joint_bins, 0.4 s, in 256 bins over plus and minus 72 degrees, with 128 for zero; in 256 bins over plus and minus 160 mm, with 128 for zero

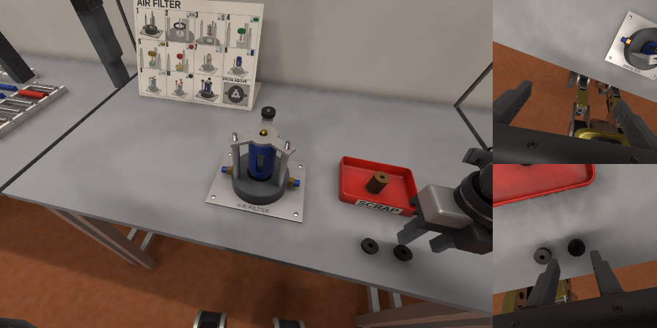R joints 70 83 -79 141 -98 87 -112, 270 -281 70, 0 0 -100, -17 -99 0, 42. L joints -16 134 42 114 -44 88 -134, 331 229 314, 0 0 -100, 0 -100 0, 110. Torso joints 409. Base. Head 5 50. Camera 117 7 428, 64 6 -77, 9 -100 0

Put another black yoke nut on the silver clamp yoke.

121 128 123 126 119 121 126 97 128 128 128 128 128 128 128 255 128 128 128 128 128 128
